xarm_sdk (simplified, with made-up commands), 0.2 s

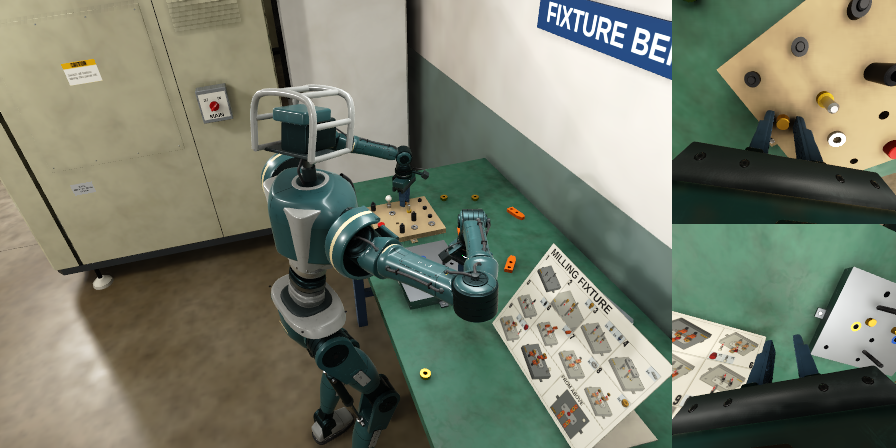R 320 -308 163, 0 0 -100, -20 98 0, 27. L 548 295 36, 0 0 -100, -90 -44 0, 28. Base. Camera -402 -1025 1085, 35 74 -57, 86 -50 -11
right.set_servo_cartesian([320.4, -308.3, 162.7, 179.9, 0.0, -168.7])
right.set_gripper_position(206)
left.set_servo_cartesian([548.0, 294.7, 35.8, -179.9, 0.3, -63.8])
left.set_gripper_position(216)
base.move(0.0, 0.0, 0.0)

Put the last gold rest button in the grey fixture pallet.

left.set_servo_cartesian([548.0, 294.7, 35.7, -179.9, 0.2, -63.8])
left.set_gripper_position(0)
base.move(-0.2, 0.0, 0.0)
